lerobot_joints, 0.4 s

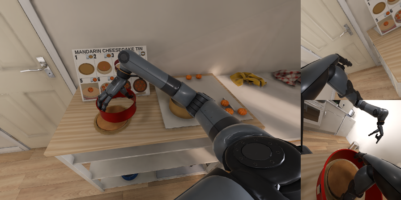R joints 50 39 -28 91 93 -94 -52, 574 -101 95, 0 0 -100, -20 98 0, 96, tips 18 -26 114, 32 130 106, 6 131 108, -20 127 106. L joints 15 90 -10 119 71 -62 38, 563 381 154, 0 0 -100, -100 0 0, 66, tips 17 11 123, 28 -100 125, 6 -44 75, -13 -40 67. Torso joints 636. Base. Head -28 43. Camera 124 -39 516, 65 -34 -68, -47 -88 0
{"right_j1.pos": 50.5, "right_j2.pos": 39.4, "right_j3.pos": -28.2, "right_j4.pos": 91.5, "right_j5.pos": 92.6, "right_j6.pos": -93.9, "right_j7.pos": -51.9, "right_grip.pos": 100, "right_thumb_x.pos": 18.0, "right_thumb_y.pos": -26.1, "right_thumb_z.pos": 114.0, "right_index_x.pos": 31.8, "right_index_y.pos": 129.9, "right_index_z.pos": 106.0, "right_middle_x.pos": 5.6, "right_middle_y.pos": 130.8, "right_middle_z.pos": 107.6, "right_ring_x.pos": -20.1, "right_ring_y.pos": 127.2, "right_ring_z.pos": 106.3, "left_j1.pos": 14.7, "left_j2.pos": 90.4, "left_j3.pos": -10.1, "left_j4.pos": 118.5, "left_j5.pos": 71.3, "left_j6.pos": -62.3, "left_j7.pos": 37.7, "left_grip.pos": 69, "left_thumb_x.pos": 17.3, "left_thumb_y.pos": 10.9, "left_thumb_z.pos": 122.6, "left_index_x.pos": 28.4, "left_index_y.pos": -99.8, "left_index_z.pos": 125.5, "left_middle_x.pos": 5.6, "left_middle_y.pos": -43.9, "left_middle_z.pos": 75.2, "left_ring_x.pos": -13.1, "left_ring_y.pos": -40.4, "left_ring_z.pos": 66.7, "t1.pos": 635.8, "forward.pos": 0.0, "left.pos": 0.0, "turn_left.pos": 0.0, "pan.pos": -28.0, "tilt.pos": 42.9}

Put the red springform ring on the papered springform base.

{"right_j1.pos": 54.7, "right_j2.pos": 32.9, "right_j3.pos": -32.7, "right_j4.pos": 83.7, "right_j5.pos": 92.6, "right_j6.pos": -96.1, "right_j7.pos": -62.1, "right_grip.pos": 100, "right_thumb_x.pos": 24.4, "right_thumb_y.pos": -58.0, "right_thumb_z.pos": 77.1, "right_index_x.pos": 31.9, "right_index_y.pos": 129.9, "right_index_z.pos": 106.0, "right_middle_x.pos": 5.6, "right_middle_y.pos": 141.2, "right_middle_z.pos": 99.7, "right_ring_x.pos": -23.1, "right_ring_y.pos": 154.1, "right_ring_z.pos": 77.5, "left_j1.pos": 14.6, "left_j2.pos": 90.5, "left_j3.pos": -10.0, "left_j4.pos": 118.6, "left_j5.pos": 71.4, "left_j6.pos": -62.3, "left_j7.pos": 37.8, "left_grip.pos": 69, "left_thumb_x.pos": 17.6, "left_thumb_y.pos": 10.5, "left_thumb_z.pos": 122.7, "left_index_x.pos": 29.2, "left_index_y.pos": -103.5, "left_index_z.pos": 124.1, "left_middle_x.pos": 5.6, "left_middle_y.pos": -43.5, "left_middle_z.pos": 75.4, "left_ring_x.pos": -12.9, "left_ring_y.pos": -40.4, "left_ring_z.pos": 66.6, "t1.pos": 635.8, "forward.pos": 0.3, "left.pos": 0.0, "turn_left.pos": 0.0, "pan.pos": -27.9, "tilt.pos": 43.0}
